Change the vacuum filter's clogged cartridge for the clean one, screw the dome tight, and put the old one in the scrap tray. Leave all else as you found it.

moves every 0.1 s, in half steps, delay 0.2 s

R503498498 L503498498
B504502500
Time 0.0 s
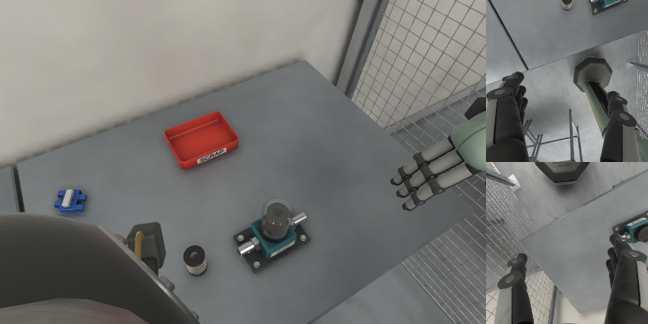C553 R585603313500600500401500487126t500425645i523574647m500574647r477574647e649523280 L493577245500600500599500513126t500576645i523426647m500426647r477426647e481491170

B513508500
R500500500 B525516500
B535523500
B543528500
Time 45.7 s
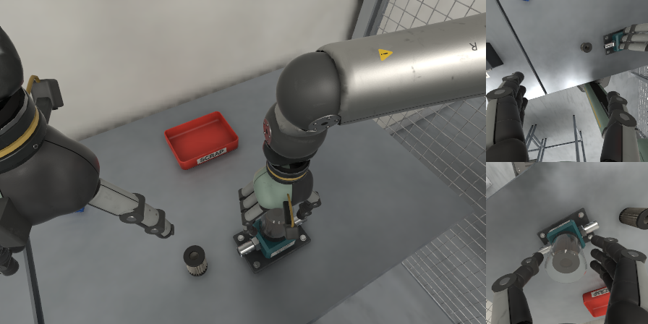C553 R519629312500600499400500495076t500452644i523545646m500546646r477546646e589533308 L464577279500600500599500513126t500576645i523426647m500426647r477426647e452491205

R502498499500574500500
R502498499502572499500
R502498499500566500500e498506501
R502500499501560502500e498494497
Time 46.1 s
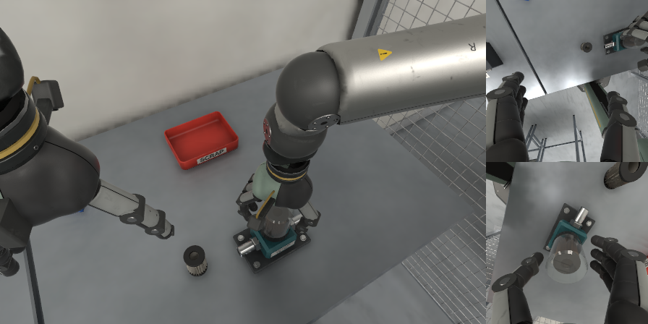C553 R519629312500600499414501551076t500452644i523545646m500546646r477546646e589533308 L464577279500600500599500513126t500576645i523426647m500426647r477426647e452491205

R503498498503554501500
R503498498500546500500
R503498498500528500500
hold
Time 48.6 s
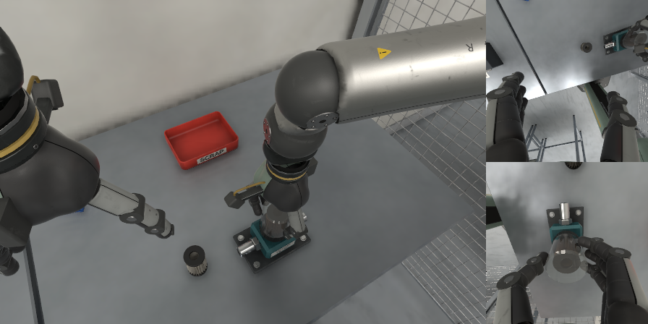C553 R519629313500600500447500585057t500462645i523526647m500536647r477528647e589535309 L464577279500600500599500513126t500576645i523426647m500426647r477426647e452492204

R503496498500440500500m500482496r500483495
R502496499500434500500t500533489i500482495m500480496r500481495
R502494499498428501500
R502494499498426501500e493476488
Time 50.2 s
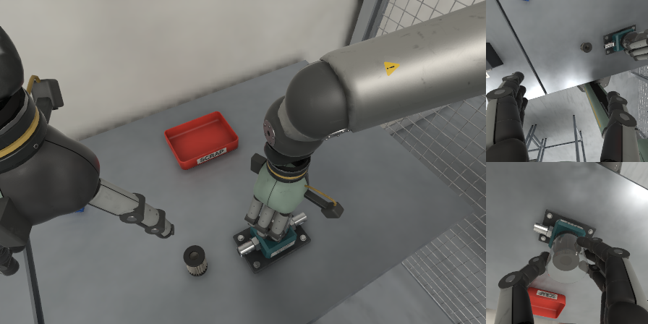C553 R519628312501600500448500415052t500465644i523524646m500535646r477526647e586520302 L464577279500600500599500513126t500576645i523426647m500426647r477426647e452491205

hold
hold
hold
R503488498501500502500
R503476498
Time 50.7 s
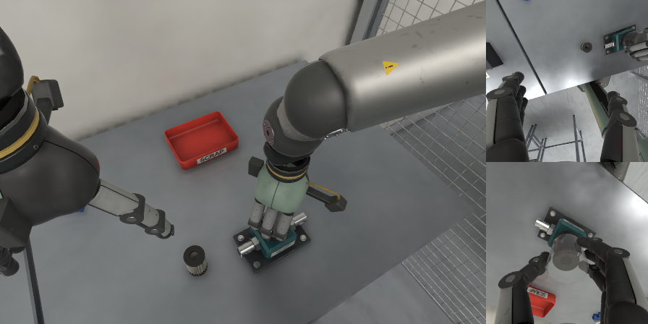C553 R519628312501600500457500410052t500465644i523524646m500535646r477526647e586520302 L464577279500600500599500513126t500576645i523426647m500426647r477426647e451491205

R504470500
R506468499
R506464499
R504460500
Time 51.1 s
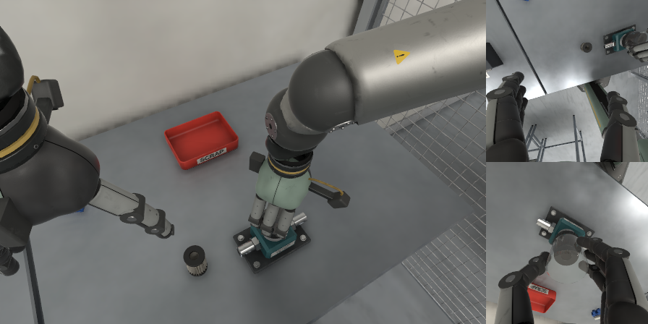C553 R519624312500600500457500410052t500465644i523524646m500535646r477526647e587518302 L464577279500600500599500513126t500576645i523426647m500426647r477426647e451491205

R503462498
R502464496
R502466499
R503466501500498500500
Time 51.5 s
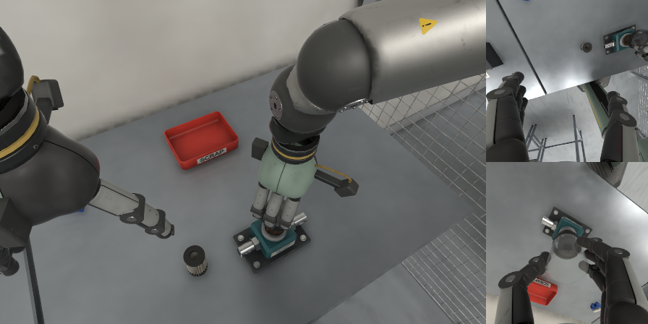C553 R520616312500600500457500410052t500465644i523524646m500535646r477526647e589514301 L464577279500600500599500513126t500576645i523426647m500426647r477426647e451491205

R504470500500490500500
R509474499500482500500
R519480500500472500500
R528484504500466500500
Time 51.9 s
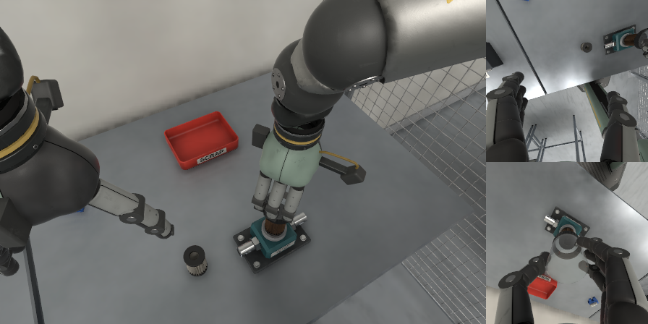C553 R520610313500600500460500409052t500465644i523524646m500535646r477526647e591510299 L464577279500600500599500513126t500576645i523426647m500426647r477426647e451491205

R535490507500464500500
R538494510500464500500
R538498510500462500500e523482495
R537498508500464500500
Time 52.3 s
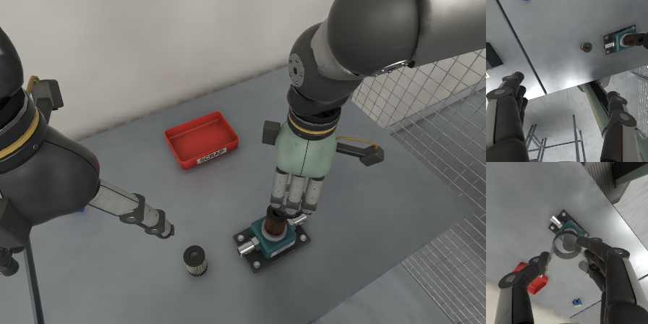C553 R525606314500600500482500402052t500465644i523524646m500535646r477526647e595505299 L464577279500600500599500513126t500576645i523426647m500426647r477426647e451491205

R539498507500464500500
R537498508500464500500
R536500509500464500500
R537500511500462500500
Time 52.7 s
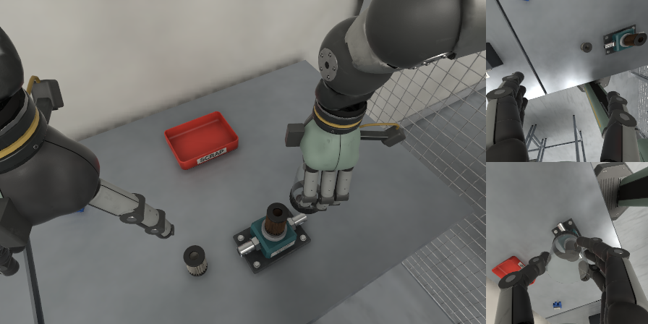C553 R533606316500600500510500401052t500465644i523524646m500535646r477526647e601501298 L464577279500600500599500513126t500576645i523426647m500426647r477426647e452491205

R538500510500462500500
R537498508500464500500
R539498507500464500500
R542500507500464500500
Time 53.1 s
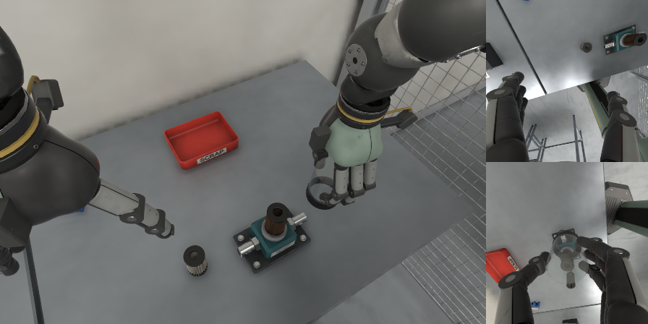C553 R540607319500600500538500407052t500465644i523524646m500535646r477526647e607499298 L464577279500600500599500513126t500576645i523426647m500426647r477426647e452491205

R542500507500464500500e518484491
R539500507500464500500
R537500508500464500500
R537500508500464500500
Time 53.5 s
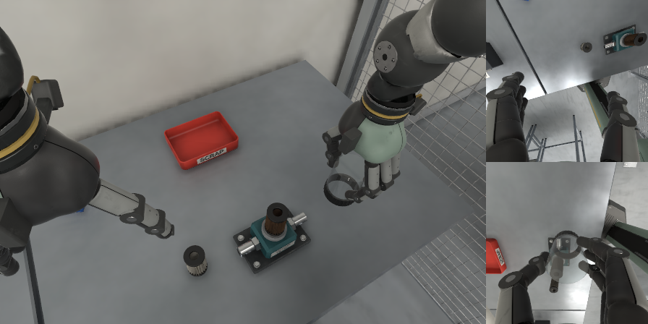C553 R549607321500600500562500421052t500465644i523524646m500535646r477526647e612495297 L464577279500600500599500513126t500576645i523426647m500426647r477426647e452491205

R540500508500464500500
R540500508500464500500e526496501
R539500511500464500500e531504509
R538500510500464500500e534510514
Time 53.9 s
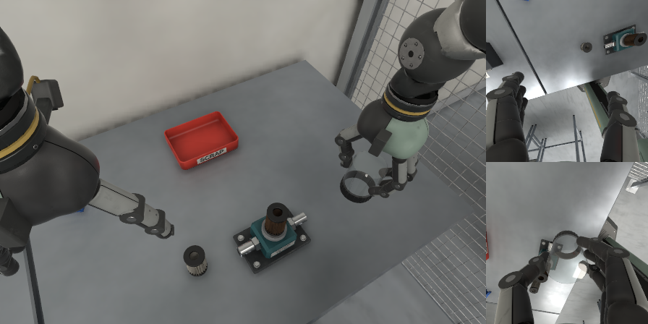C553 R556608323500600500581500441052t500465644i523524646m500535646r477526647e617493296 L464577279500600500599500513126t500576645i523426647m500426647r477426647e452491205

R538500510500464500500e536510513
R539498507500462500500e537510511
R538498505500462500500e537512511
R536500506502464499500e535514512
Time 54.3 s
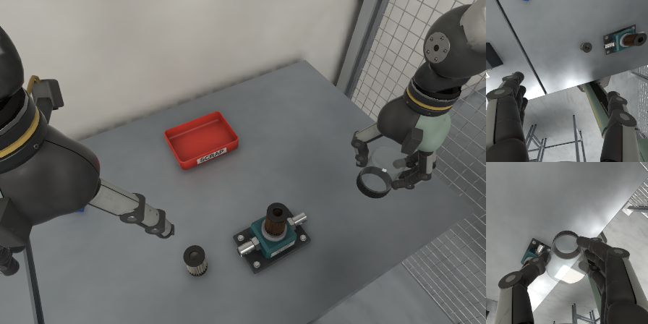C553 R565608326500600500594500465052t500465644i523523646m500535646r477526647e625494298 L464577279500600500599500513126t500576645i523426647m500426647r477426647e452491205

R533502508502466499500e530514510
R527502507500468500500
R524504504500468500500e520510506
R521504504500470500500e522516513
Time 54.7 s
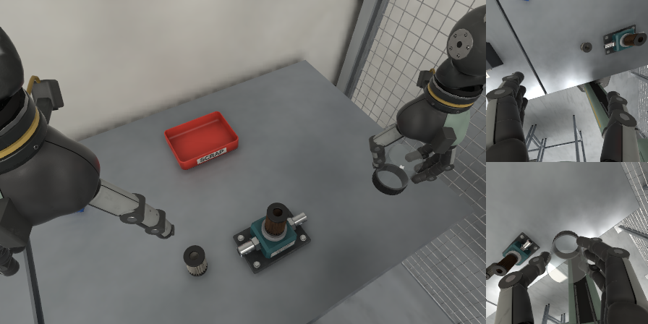C553 R572608327500600500600500492052t500465644i523523646m500535646r477526647e633497300 L464577279500600500599500513126t500576645i523426647m500426647r477426647e452491205

R515502502500482500500
hold
hold
R501498497
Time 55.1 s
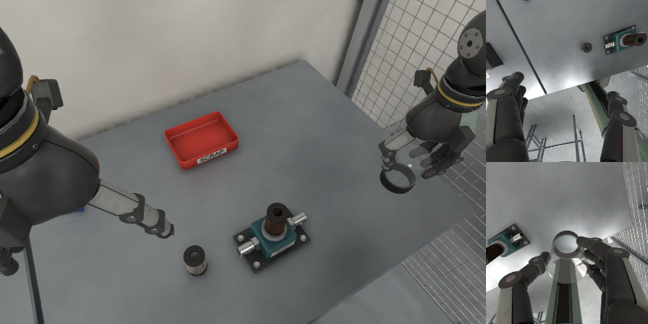C553 R576609329500600500599500513052t500465644i523523646m500535646r477526647e637499301 L464577279500600500599500513126t500576645i523426647m500426647r477426647e452491205

hold
hold
L504500500501500497500
L504504500
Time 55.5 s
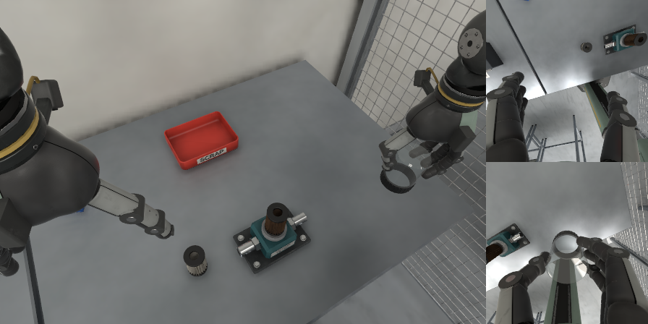C553 R576609329500600500599500513052t500465644i523523646m500535646r477526647e637499301 L464577279500600500599500513126t500576645i523426647m500426647r477426647e452491205

L506508499501498495500
L508512498502498492500
L509514499504498491500
L510518501503498489500
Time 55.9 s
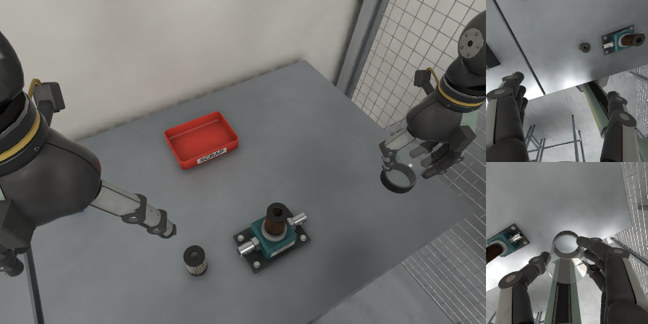C553 R576609329500600500599500512052t500465644i523523646m500535646r477526647e637499301 L464578279503600500599497514126t500576645i523426647m500426647r477426647e450493204

L514520503503498486500e469538502
L519522505504496484500
L521526504504496484500
L525528506505498481500e464550503
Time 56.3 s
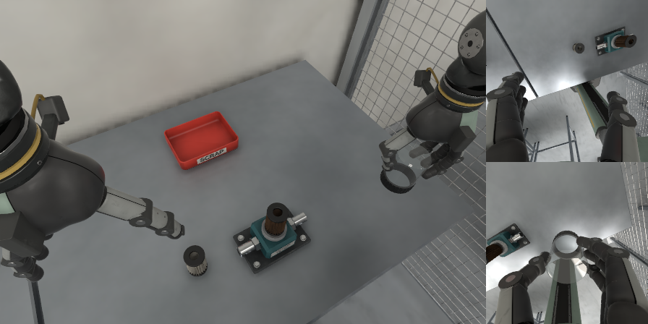C553 R576609329500600500599500512052t500465644i523523646m500535646r477526647e637499301 L466582280512599503598488515126t500576645i523426647m500426647r477426647e445499204

L530530507504498479500
L536532509503498477500e463566508
L541532510504500476500
L547530512503500475500e467576511
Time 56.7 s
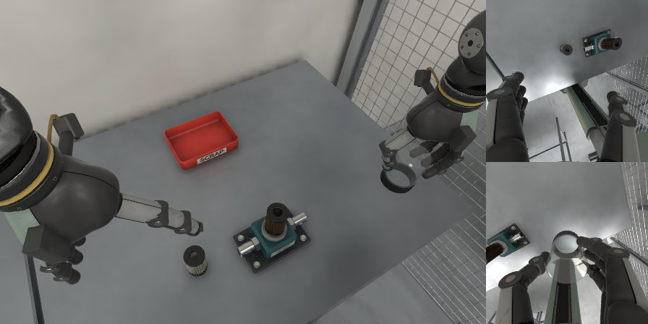C553 R576609329500600500599500512052t500465644i523523646m500535646r477526647e637498302 L471589282526596506595473517126t500576645i523426647m500426647r477426647e437510203

L554530512502500473500
L559530513502500473500e470584523
L567528514501500471500e472592526
L573526517501502471500e479594531
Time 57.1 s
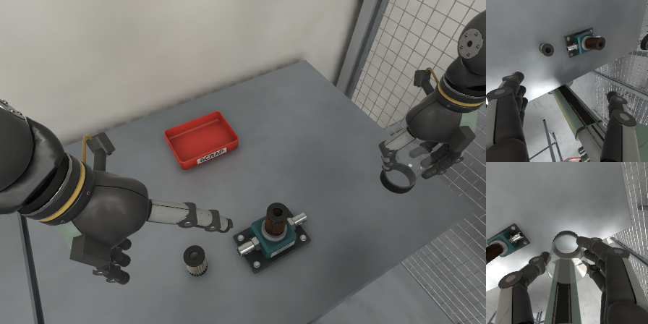C553 R576609329500600500599500512052t500465644i523523646m500535646r477526647e637499301 L481596285544589508588455516126t500576645i523426647m500426647r477426647e430526205

L578524516499502471500e485596537
L580516517498500473500e491592543
L573510517497500479500e497576546
L564508513493500485500e501558548
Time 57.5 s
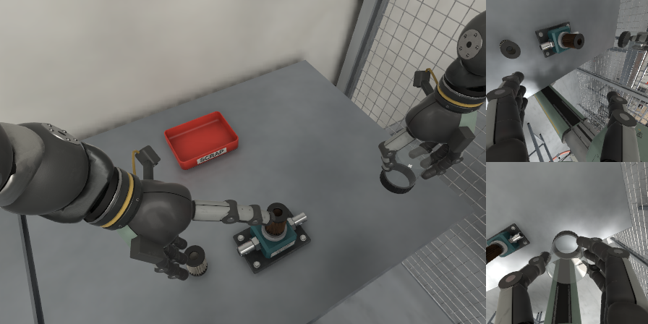C553 R576609329500600500599500512052t500465644i523523646m500535646r477526647e637499301 L497602289563578507576437515126t500576645i523426647m500426647r477426647e426546212

L551504511492500491500
L546502510492500495500e506530548
L540502508492500498500e506514548
L537502508491502501500e508510551
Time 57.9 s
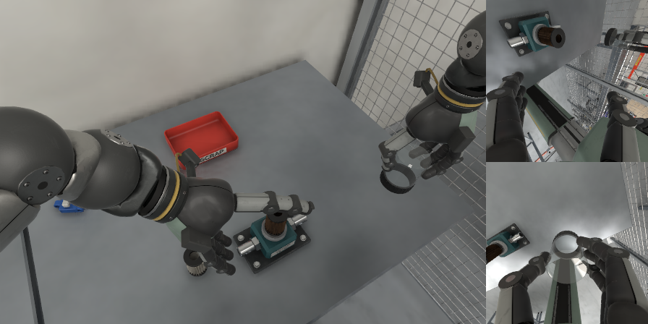C553 R576609329500600500599500512052t500465644i523523646m500535646r477526647e637499301 L511603293572570504568429518126t500576645i523426647m500426647r477426647e426560222

L536502506490502503500e509508553
L536502506492502507500e510498555
L534504505494504509500e511492557
L531502505493504511500e512486556
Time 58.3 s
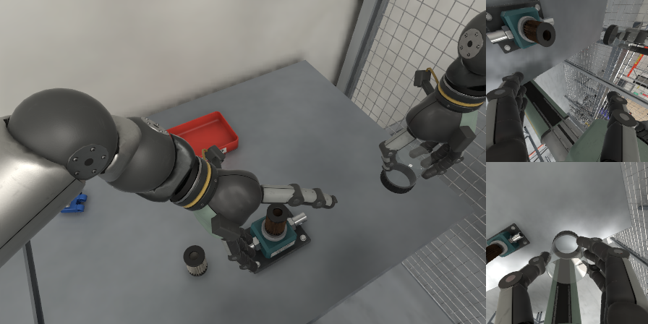C553 R576609329500600500599500512052t500465644i523523646m500535646r477526647e637498302 L519604295572570498568430522126t500576645i523426647m500426647r477426647e427562233

Re499504503 L526502505494502513500e515480556
L521502504495502515500e516472553
L516506504494502518500e517464551
Re498506501 L511510503495500519500e517464548
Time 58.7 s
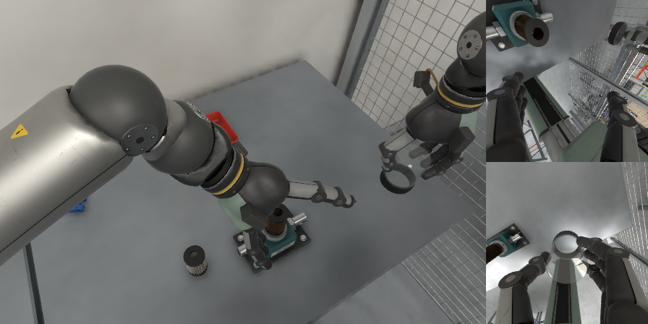C553 R576609329500600500599500512052t500465644i523523646m500535646r477526647e637500301 L525606296566575493574437524126t500576645i523426647m500426647r477426647e429559244

L505504504496500521500e520458544
L499502505497498523500e519450540
L492506507498496524500e521452534
L486502508500496523500e520450530
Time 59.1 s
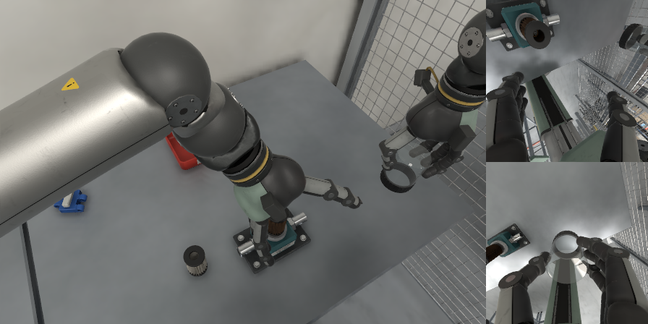C553 R576609329500600500599500512052t500465644i523523646m500535646r477526647e637498301 L527607298555583489582449526126t500576645i523426647m500426647r477426647e433550254

L482500509500496523500e521446527
L478500511500494523500e522446522
L476502510500492523500e522450517
L473496509503492524500e522450513
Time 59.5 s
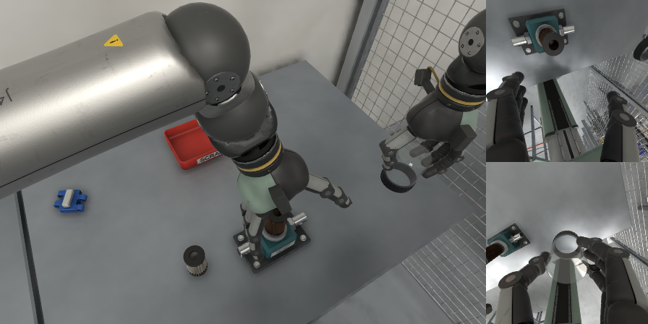C553 R576609329500600500599500512052t500465644i523523646m500535646r477526647e637498302 L523608300540591490589464529126t500576645i523426647m500426647r477426647e437539260

L471494510505492523500e521450511
L468492510503492521500e520454506
L467490511504492519500e519456505
L468490510504492519500e518460503
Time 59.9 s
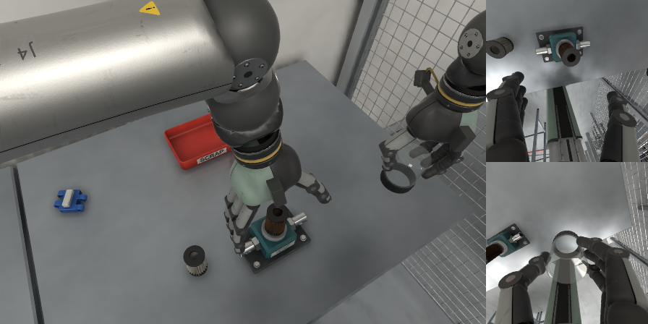C553 R576609329500600500599500512052t500465644i523523646m500535646r477526647e637499301 L516609303524597493592480534126t500576645i523426647m500426647r477426647e441528262

L470490509503492517500e519462500
L474490507504492514500e518468499
L476488507504492514500
L479490503503492512500e514474501
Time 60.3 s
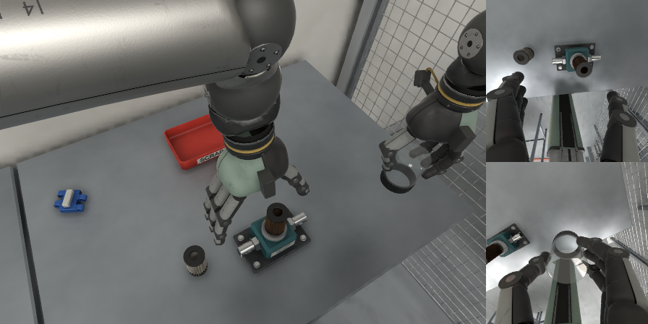C553 R576609329500600500599500512052t500465644i523523646m500535646r477526647e637499301 L509607305511599496591491540126t500576645i523426647m500426647r477426647e445519262

L481492504503494510500
L485492502502496508500e509482499
L489494502501498506500
L496494500502498503500
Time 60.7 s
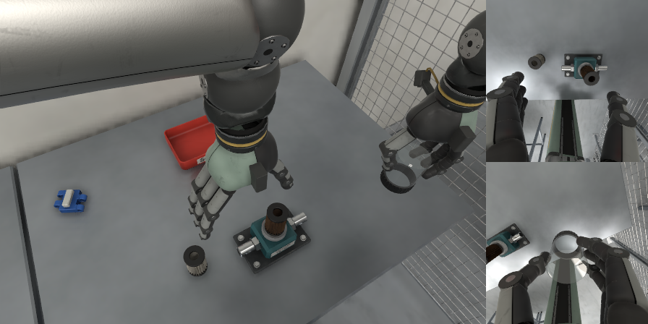C553 R576609329500600500599500512052t500465644i523523646m500535646r477526647e637499301 L503605307503600499589498545126t500576645i523426647m500426647r477426647e447514261

L499496498
hold
hold
hold
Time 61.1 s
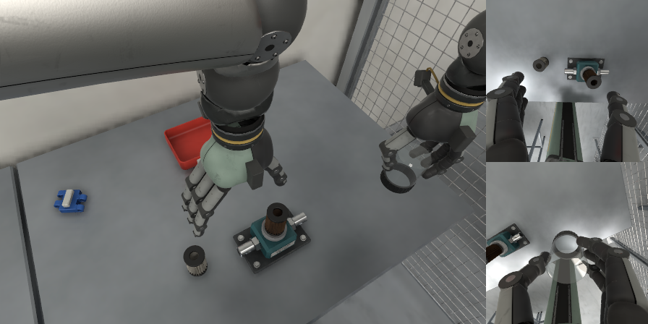C553 R576609329500600500599500512052t500465644i523523646m500535646r477526647e637499302 L501604307500600500589500546126t500576645i523426647m500426647r477426647e447513261

hold
L503498498
L505498497
hold
L502498496
hold
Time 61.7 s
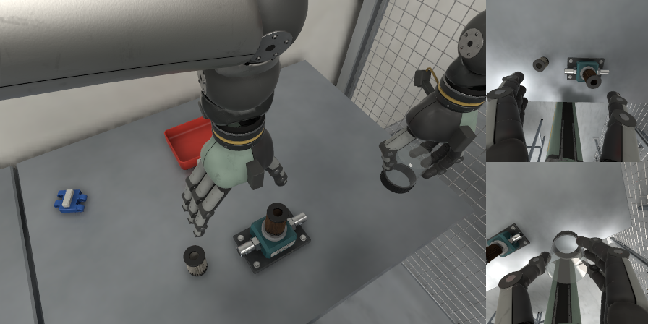C553 R576609329500600500599500512052t500465644i523523646m500535646r477526647e637499302 L502604307500600500589500546126t500576645i523426647m500426647r477426647e447512261

hold
L512502500t500498500i500502500m500502500r500502500
L521508504t500494500i500506500m500506500r500506500
L531518509t500491500i500509500m500509500r500509500
L539524511t500490500i500510500m500510500r500510500
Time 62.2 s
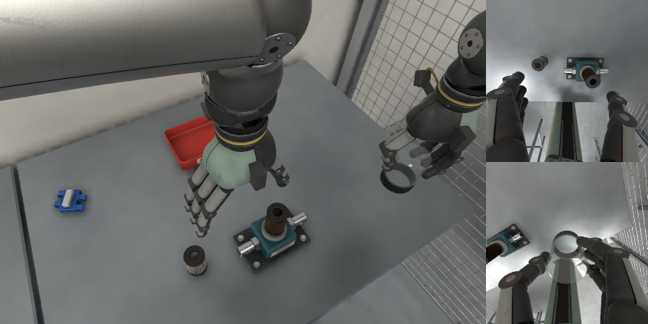C553 R576609329500600500599500512052t500465644i523523646m500535646r477526647e637499301 L503605307500600500589500546126t500574645i523428647m500428647r477428647e448512261

L543528509t500490500i500510500m500510500r500510500e534500540
L543528509t500492500i500510500m500510500r500510500
L541526510t500494500i500510500m500510500r500510500
L542528512t500494500i500511500m500511500r500511500
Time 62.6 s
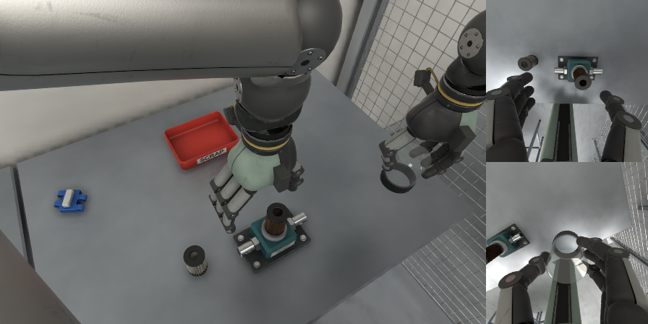C553 R576609329500600500599500512052t500465644i523523646m500535646r477526647e637499301 L511611310500600500589500546104t500563645i523440647m500440647r477440647e453513269

L536534509t500493500i500511500m500511500r500511500
L525538503t500492499i500504500m500504500r500504500
L512538500t500492499i500504500m500504500r500504500
L503538498t500491500
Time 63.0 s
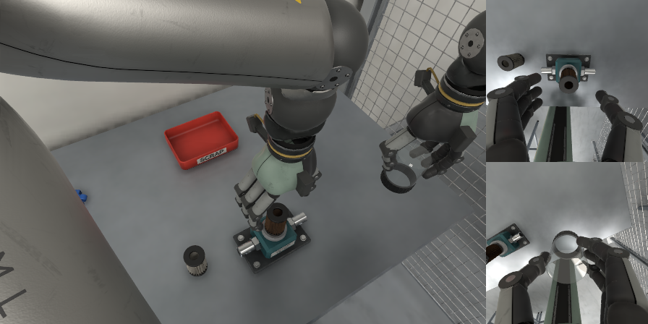C553 R576609329500600500599500512052t500465644i523523646m500535646r477526647e637499301 L519618313500600500589500546085t500556646i523453647m500453647r477453647e460515277

L500540496t500496501i500505500m500505500r500505500
L500538496t500501500i500501500m500501500r500501500
L501526497t500500499
L502518496t500497500i500501500m500501500r500501500
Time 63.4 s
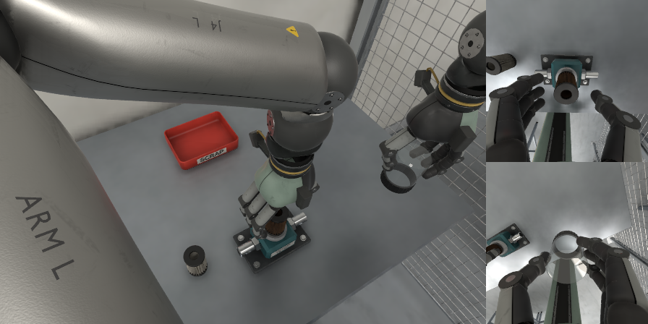C553 R576609329500600500599500512052t500465644i523523646m500535646r477526647e637499301 L520627313500600500589500546074t500548646i523456647m500456647r477456647e462520281

Lt500485498i500508499m500508499r500508499
L501502497t500499500i500499500m500499500r500499500
Lt500501500i500498500m500498500r500498500
Li500496500m500496500r500496500
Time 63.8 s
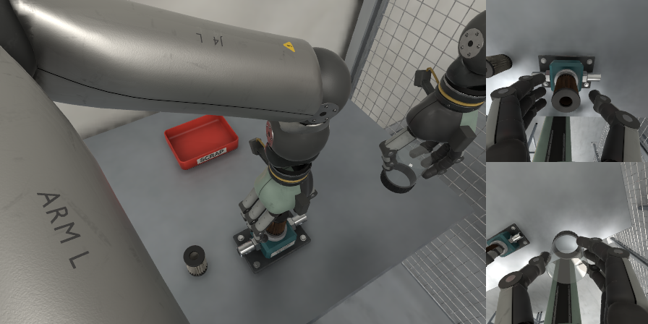C553 R576609329500600500599500512052t500465644i523523646m500535646r477526647e637499301 L520630312500600500589500546064t500542645i523460646m500460646r477460646e462523283

hold
hold
hold
L499498498
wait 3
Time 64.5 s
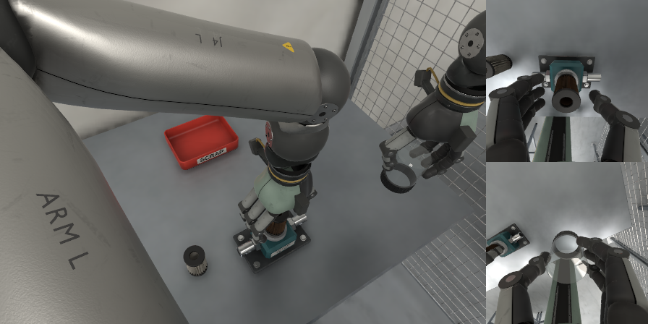C553 R576609329500600500599500512052t500465644i523523646m500535646r477526647e637499301 L520630312500600500589500546071t500546645i523456647m500456647r477456647e462523283

Lt500497500i500504500m500504500r500504500
Lt500495500i500505500m500505500r500505500
Li500505500m500505500r500505500
Lt500495500i500505500m500505500r500505500
Lt500495500i500505500m500505500r500505500
Lt500495500i500505500m500505500r500505500
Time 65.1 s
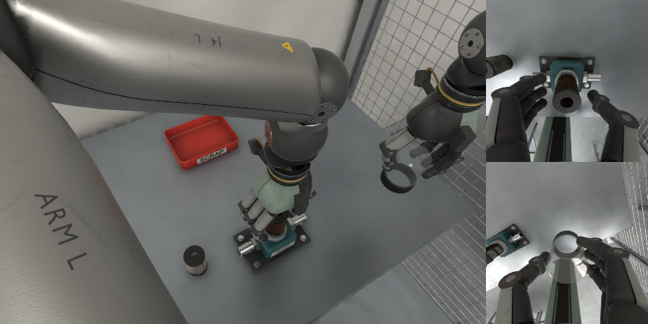C553 R576609329500600500599500512052t500465644i523523646m500535646r477526647e637499301 L519630313500600500589500546064t500542645i523460647m500460647r477460647e461523283

Lt500495500i500505500m500505500r500505500
Lt500495500i500505500m500505500r500505500
Lt500495500i500505500m500505500r500505500
Lt500495500i500505500m500505500r500505500
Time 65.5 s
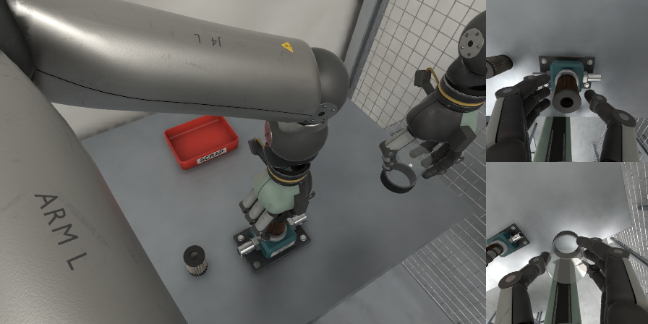C553 R576609329500600500599500512052t500465644i523523646m500535646r477526647e637499301 L519630312500600500589500546054t500537645i523466647m500466647r477466647e461523283

Lt500495500i500505500m500505500r500505500
Lt500495500i500505500m500505500r500505500
Lt500494500i500505500m500505500r500505500
Lt500494500i500505500m500505500r500505500
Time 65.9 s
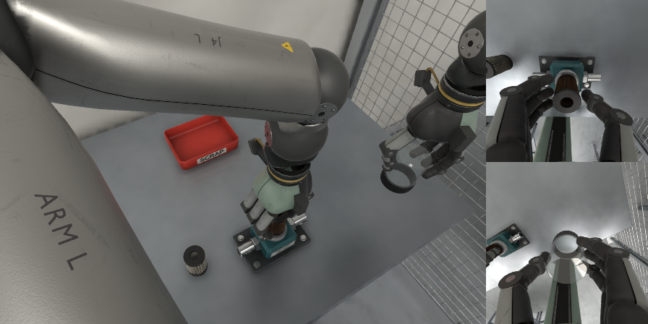C553 R576609329500600500599500512052t500465644i523523646m500535646r477526647e637499301 L519630312500600500589500546043t500532645i523472647m500472647r477472647e461523283

Lt500494500i500505500m500505500r500505500
Rr500481493 Lt500499500i500505500m500500499r500505500
Li500505500m500500499r500505500
Li500505500r500505500
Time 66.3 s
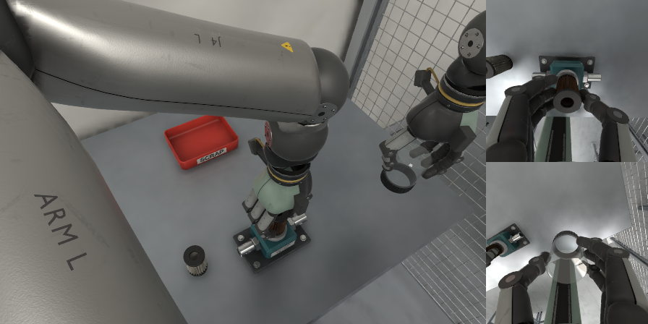C553 R576609329500600500599500512052t500465644i523523646m500535646r477526647e637499301 L519630312500600500589500546034t500527646i523477647m500475647r477477647e461523283

Li500505500r500505500
Li500505500m500500501r500505500
Li500505500r500505500
Li500505500r500505500
